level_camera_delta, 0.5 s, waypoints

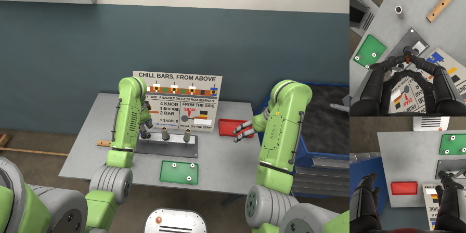R 326 590 307, 0 100 0, -100 0 9, 126, tips 18 -74 147, 18 74 147, -18 74 147, -18 -74 147. L -144 653 397, 0 100 0, -58 0 81, 7, tips 19 11 145, 18 -12 145, -18 -4 146, -18 4 146. Base. Head 5 55. Camera 1632, 0 82 57, 100 0 0

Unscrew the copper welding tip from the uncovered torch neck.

R501500500500500500500 L496500505500456500493t500471482i500542469m500544463r500456463 B500500500 E501500
